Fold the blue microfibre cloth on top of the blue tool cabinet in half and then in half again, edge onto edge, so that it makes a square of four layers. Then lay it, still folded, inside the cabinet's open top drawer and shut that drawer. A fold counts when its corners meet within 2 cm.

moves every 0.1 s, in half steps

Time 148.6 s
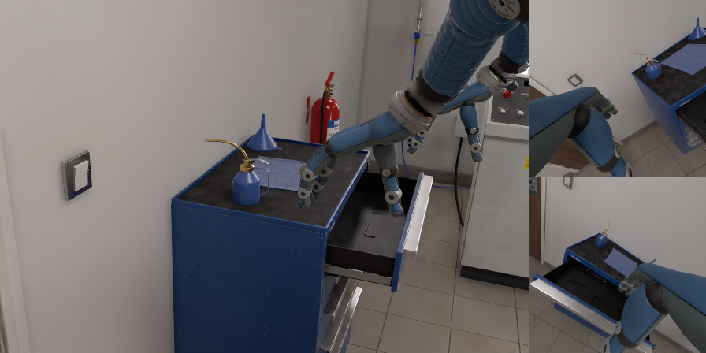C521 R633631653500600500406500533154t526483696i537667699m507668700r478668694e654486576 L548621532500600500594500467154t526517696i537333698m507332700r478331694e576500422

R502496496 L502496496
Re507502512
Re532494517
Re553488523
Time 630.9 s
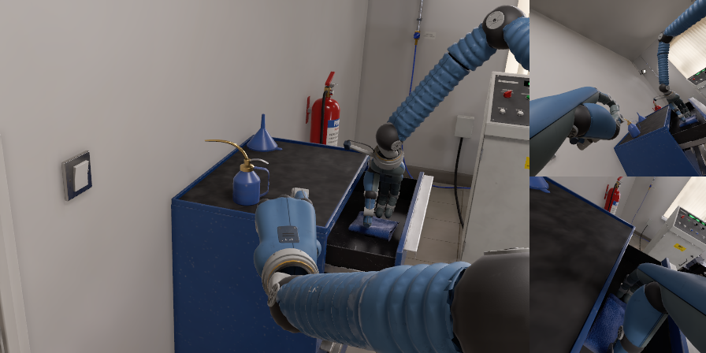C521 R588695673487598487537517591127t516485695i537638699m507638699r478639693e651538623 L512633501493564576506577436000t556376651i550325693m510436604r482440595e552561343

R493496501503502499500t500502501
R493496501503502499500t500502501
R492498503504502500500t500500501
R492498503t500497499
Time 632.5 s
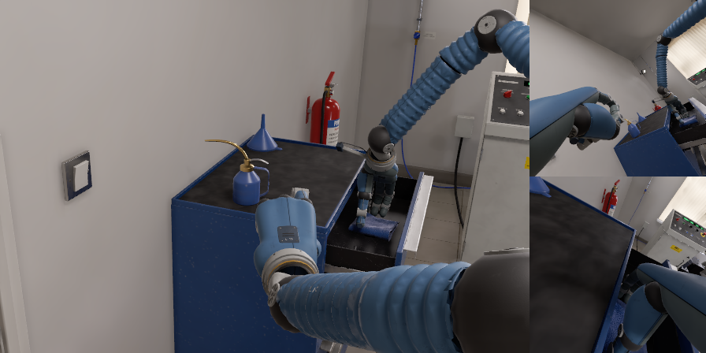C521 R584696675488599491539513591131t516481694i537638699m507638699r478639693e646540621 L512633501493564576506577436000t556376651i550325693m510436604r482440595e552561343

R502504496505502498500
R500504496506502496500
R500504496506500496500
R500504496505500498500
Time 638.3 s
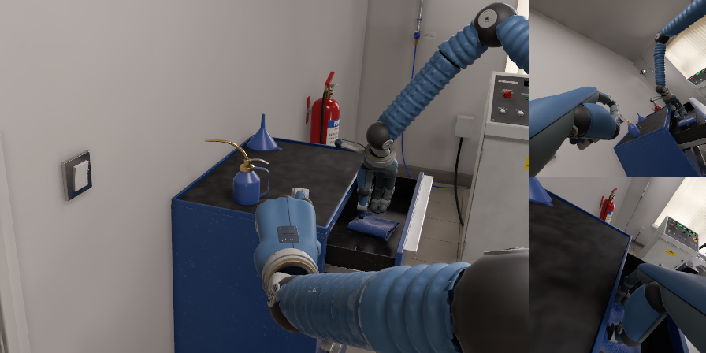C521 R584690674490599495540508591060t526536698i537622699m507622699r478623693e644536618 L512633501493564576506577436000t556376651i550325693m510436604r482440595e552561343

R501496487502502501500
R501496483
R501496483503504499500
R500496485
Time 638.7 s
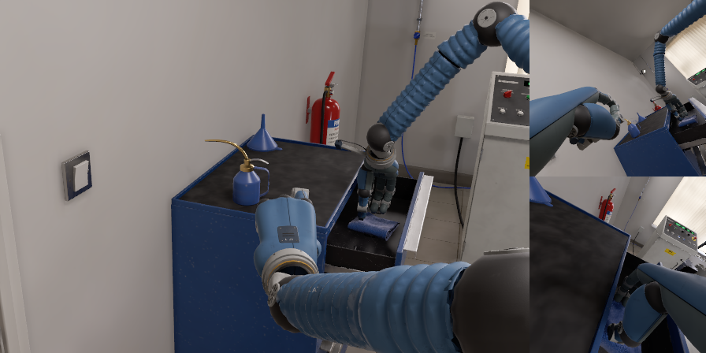C521 R584690672489599496541508591060t526536697i537622699m507622699r478623693e643535617 L512633501493564576506577436000t556376651i550325693m510436604r482440595e552561343

R500496485
R500496485500502500500
R501496483500502500500
R500496482500504500500
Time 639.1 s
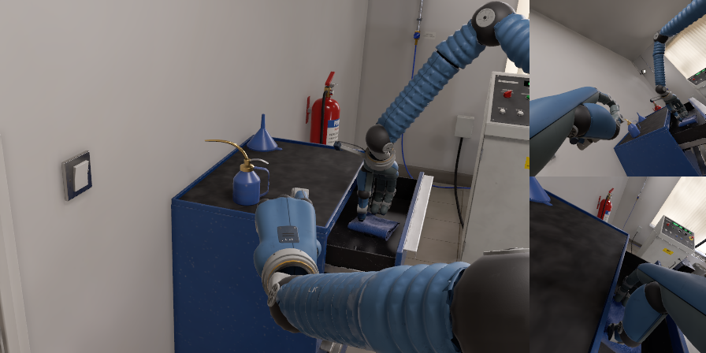C521 R583690670490599497543507590060t526536697i537622699m507622699r478623693e641535616 L512633501493564576506577436000t556376651i550325693m510436604r482440595e552561343

R500496482
R500496482
R501496483501502498500
R501496483
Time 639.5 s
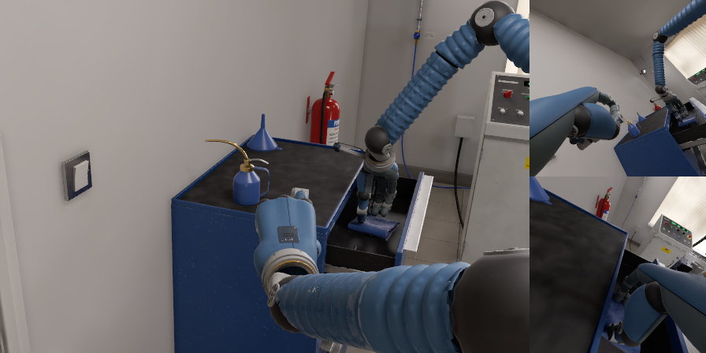C521 R583691667490599497544507590060t526536697i537622699m507622699r478623693e640534614 L512633501493564576506577436000t556376651i550325693m510436604r482440595e552561343

R500496485503504499500
R500496485
R500496485
R500496487
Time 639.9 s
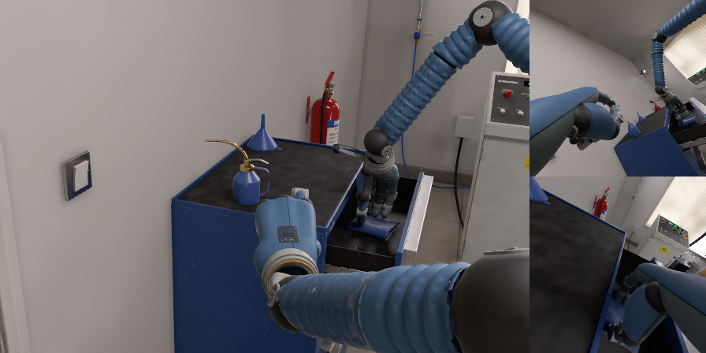C521 R583691665490600499546506589060t526536697i537622699m507622699r478623693e638534613 L512633501493564576506577436000t556376651i550325693m510436604r482440595e552561343

hold
hold
hold
R504500502500502500500
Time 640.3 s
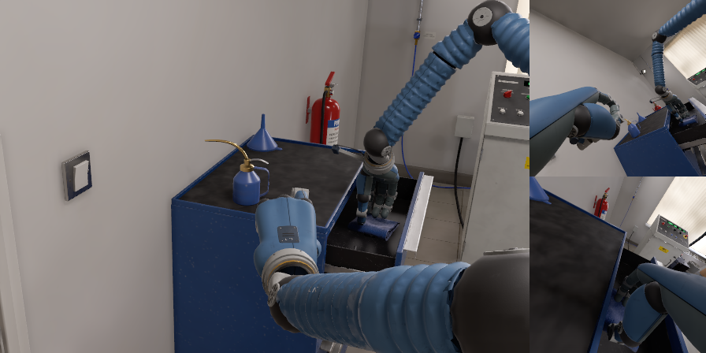C521 R583691664491600499546506589060t526536697i537622699m507622699r478623693e638534613 L512633501493564576506577436000t556376651i550325693m510436604r482440595e552561343

R505504504
R506506505503502499500
R506506505
R505506504
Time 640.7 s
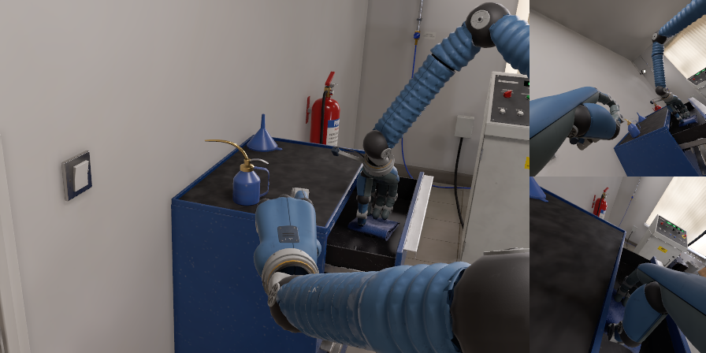C521 R583692666491600499547505588060t526536697i537622699m507622699r478623693e637535613 L512633501493564576506577436000t556376651i550325693m510436604r482440595e552561343

R504506502
R503506499
R503504499
R501504498
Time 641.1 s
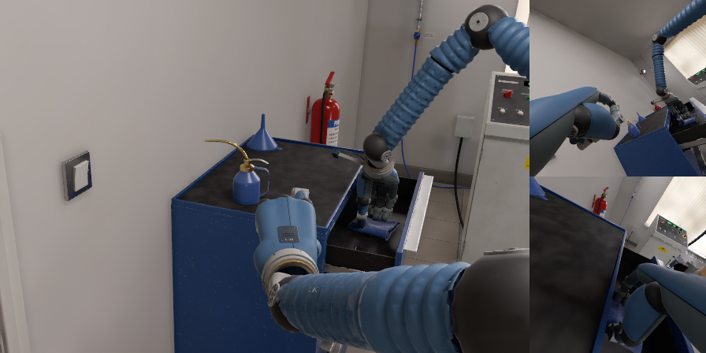C521 R584694666491600500547505588060t526536697i537622699m507622699r478623693e636537613 L512633501493564576506577436000t556376651i550325693m510436604r482440595e552561343

R501504498
R502502496
hold
hold
Rt501507500
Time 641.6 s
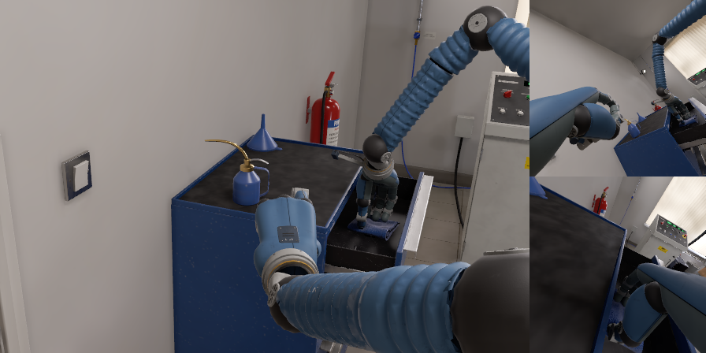C521 R584695666491600500547504588060t526536697i537622699m507622699r478623693e636538613 L512633501493564576506577436000t556376651i550325693m510436604r482440595e552561343

Rt500506500
Rt500506500
Rt500506500
Rt501506500
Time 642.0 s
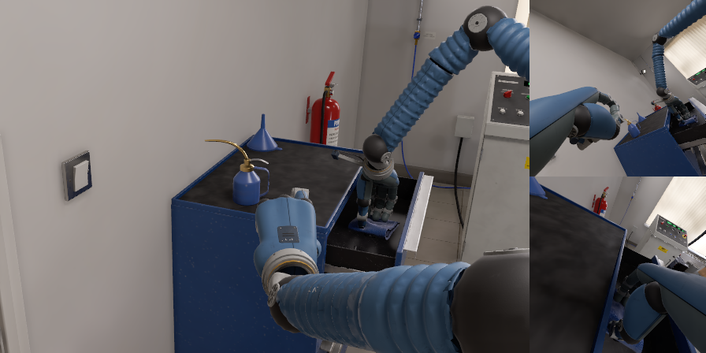C521 R584695666491600500547504588053t526544698i537622699m507622699r478623693e636538613 L512633501493564576506577436000t556376651i550325693m510436604r482440595e552561343

Rt501506500
Rt501507499
hold
Rt501504500
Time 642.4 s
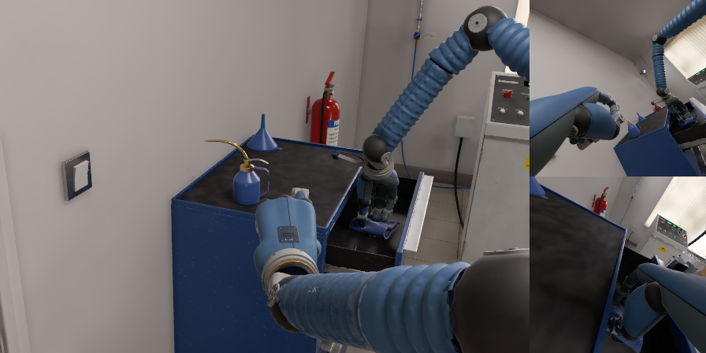C521 R584695666491600500547504588045t527551697i537622699m507622699r478623693e636538613 L512633501493564576506577436000t556376651i550325693m510436604r482440595e552561343

hold
hold
hold
hold
R502500496505500498500
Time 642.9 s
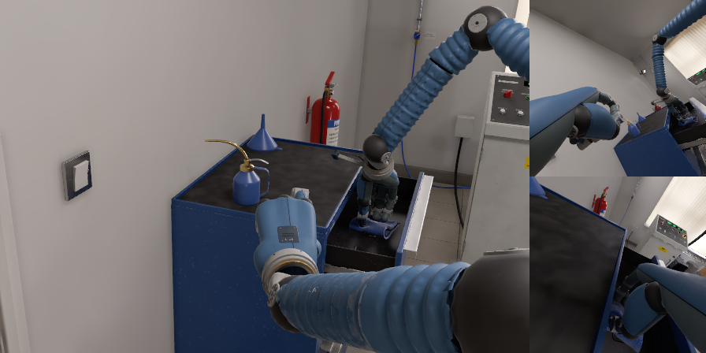C521 R584695666491600500547504588043t528553697i537622699m507622699r478623693e636538613 L512633501493564576506577436000t556376651i550325693m510436604r482440595e552561343

R500502496509500495500
R499504493512500493500
R496502494514500493500
R499504493514498493500
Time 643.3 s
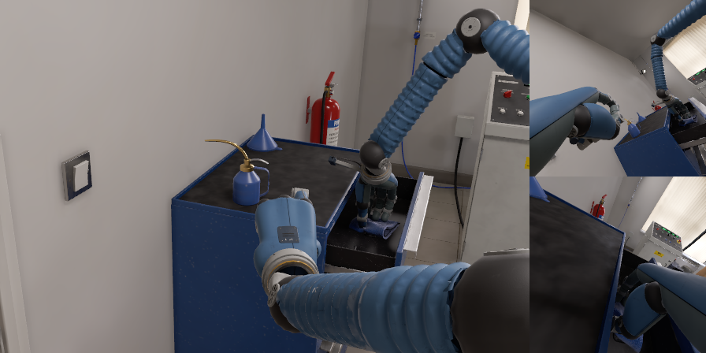C521 R583696666495600507547496588043t528553697i537622699m507622699r478623693e631539610 L512633501493564576506577436000t556376651i550325693m510436604r482440595e552561343

R498504495511498494500
hold
R501500498
R504500497502500501500
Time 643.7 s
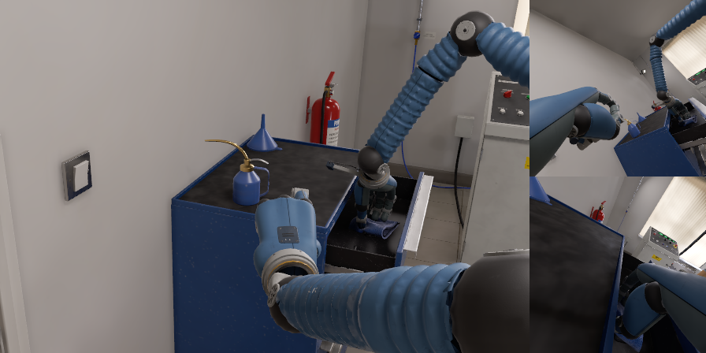C521 R583696666497599511546492588043t528553697i537622699m507622699r478623693e626540607 L512633501493564576506577436000t556376651i550325693m510436604r482440595e552561343

hold
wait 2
R503500499t499499500
Ri499506500m500505500r501506501
hold
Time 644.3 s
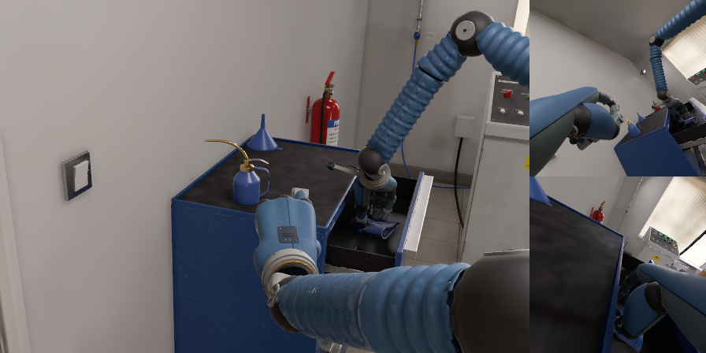C521 R583696666497599511546492588044t528553697i537623699m507623699r478624694e626540606 L512633501493564576506577436000t556376651i550325693m510436604r482440595e552561343

Ri500506500m500505500r500505500
Ri500506500m500505500r500504500
Ri500506500m500505500r500504500
Rm500505500r500504500
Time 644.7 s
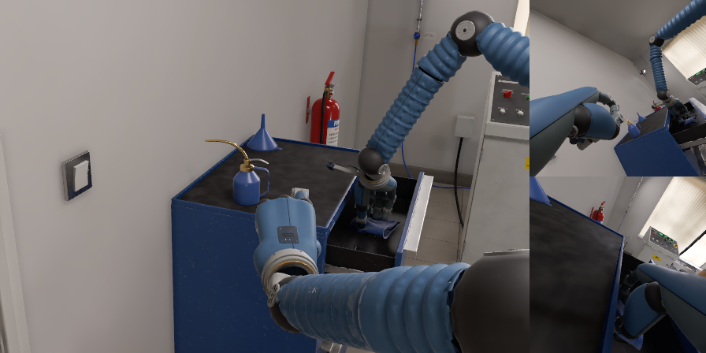C521 R583696666497599511546492588051t528554697i537631699m507630699r478631694e626540606 L512633501493564576506577436000t556376651i550325693m510436604r482440595e552561343

Rm500504500r500504500
hold
Rt500500501
hold
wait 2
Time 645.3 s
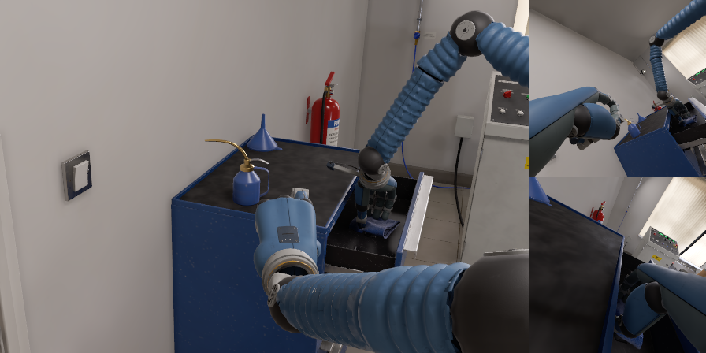C521 R583696666496599511546492588053t528554698i537633699m507633699r478634694e626540606 L512633501493564576506577436000t556376651i550325693m510436604r482440595e552561343

hold
Rt500499500i500506500m500506501r500506500
hold
Ri500506500m500506501r500506500
Ri500505500m500505500r500506500
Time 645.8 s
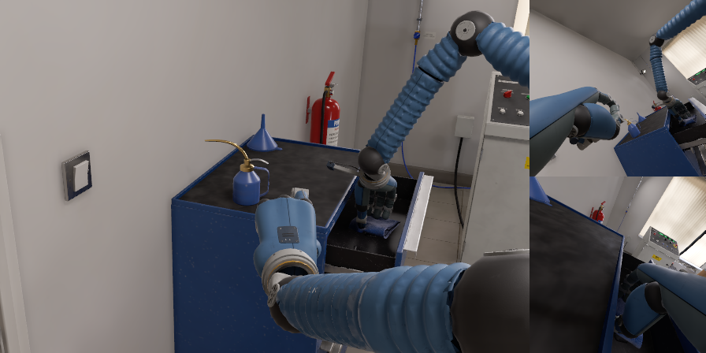C521 R583696666496599511546492588059t528555697i537640699m507638700r478641694e626540606 L512633501493564576506577436000t556376651i550325693m510436604r482440595e552561343

Rm500505500r500505500
Ri500503500m500505500r500505499
Ri500502500m500505500
Ri500502500
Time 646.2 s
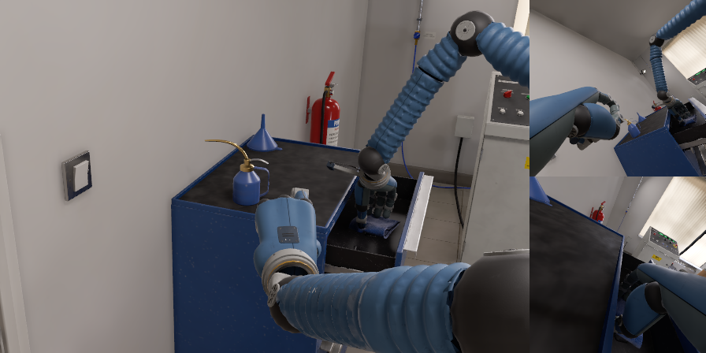C521 R583696666497599511546492588063t528554697i537643699m507644700r478647693e626540606 L512633501493564576506577436000t556376651i550325693m510436604r482440595e552561343

Ri500502500
Rt499499500
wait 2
R503492499
R504484500
R503478504497500501500
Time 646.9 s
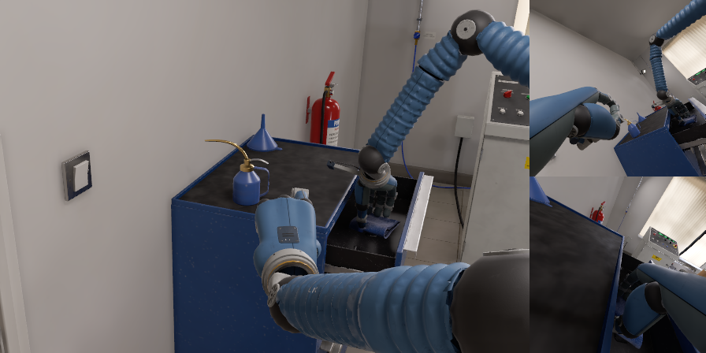C521 R583695666497599511546492588065t528554697i537645699m507645700r478647693e627539606 L512633501493564576506577436000t556376651i550325693m510436604r482440595e552561343

R503476508492502503500i500501500
R502474514489504506500
R503476517486504507500
R503480517486504507500
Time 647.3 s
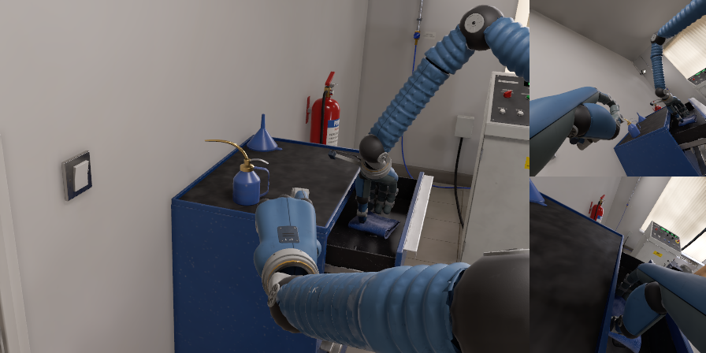C521 R583692668494600504548499588066t528554697i537646700m507645700r478647693e633537610 L512633501493564576506577436000t556376651i550325693m510436604r482440595e552561343

R502484514489502506500
R501490507494502504500
R502492501
hold
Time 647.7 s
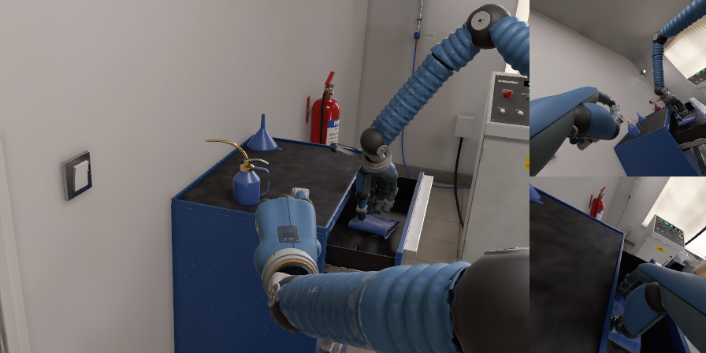C521 R583691669492600500549504587066t528554697i537646700m507645700r478647693e638536614 L512633501493564576506577436000t556376651i550325693m510436604r482440595e552561343

hold
R501492498499500502500
R501490498
hold
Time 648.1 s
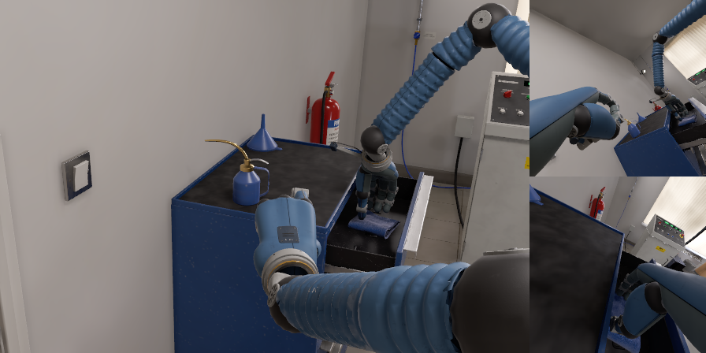C521 R583690669491600500549505587066t528554697i537646700m507645700r478647693e639536614 L512633501493564576506577436000t556376651i550325693m510436604r482440595e552561343

hold
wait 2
Rt500496500
hold
Rt500495500
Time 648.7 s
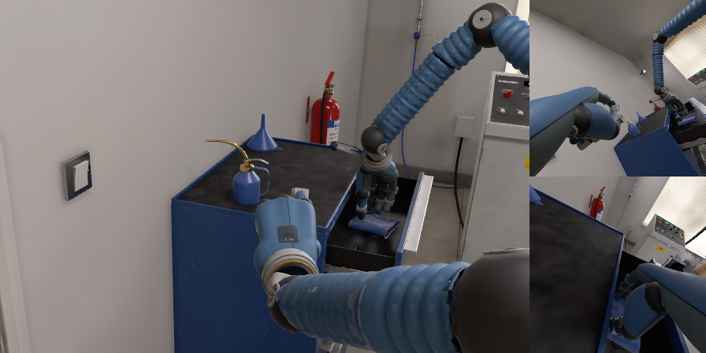C521 R583690669491600500549505587070t527550697i537646700m507645700r478647693e639536614 L512633501493564576506577436000t556376651i550325693m510436604r482440595e552561343

Rt500495500
Rt500494500
Rt499494500
Rt499493500
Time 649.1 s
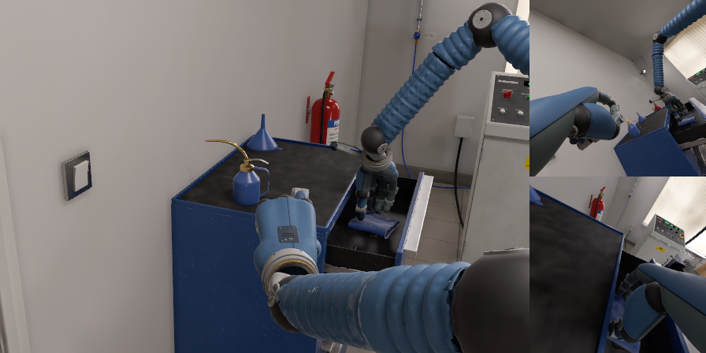C521 R583690669491600500549505587077t527543697i537646700m507645700r478647693e639536614 L512633501493564576506577436000t556376651i550325693m510436604r482440595e552561343

Rt499493500
Rt499492500
Rt499492500
Rt499493500
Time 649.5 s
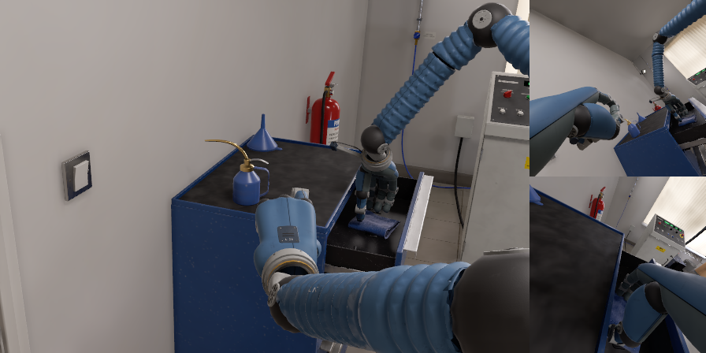C521 R583690669491600500549505587086t525533697i537646700m507645700r478647693e639536614 L512633501493564576506577436000t556376651i550325693m510436604r482440595e552561343

hold
hold
Ri500494500m500494499r499494500
Ri501494500
Ri501494500m500494499r499494500
